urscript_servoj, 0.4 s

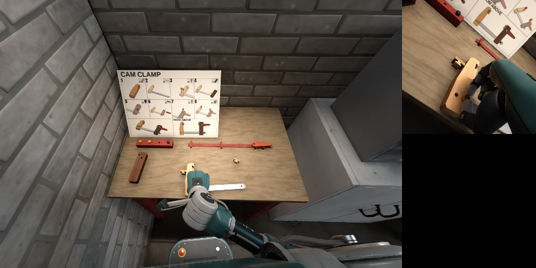R joints -5 22 -54 127 -25 -83 57, 326 5 27, 6 2 -100, 100 -2 6, 2, tips 17 34 106, 19 56 108, 7 44 68, -10 41 60, -22 40 54. Torso joints 795. Base. Head -5 55. Camera 123 -8 676, 57 -5 -82, -8 -100 0
servoj([-0.0899, 0.3805, -0.9356, 2.2204, -0.4371, -1.4535, 1.0016])
rq_move(251)
set_thumb([0.017, 0.034, 0.106])
set_index([0.019, 0.056, 0.108])
set_middle([0.007, 0.044, 0.068])
set_ring([-0.010, 0.041, 0.060])
set_little([-0.022, 0.040, 0.054])
set_torso([0.795])
set_base([0.000, 0.000, 0.0000])
set_head([-0.0825, 0.9629])

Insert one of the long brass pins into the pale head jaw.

rq_move(244)
set_thumb([0.017, 0.032, 0.106])
set_index([0.018, 0.058, 0.108])
set_little([-0.021, 0.041, 0.054])
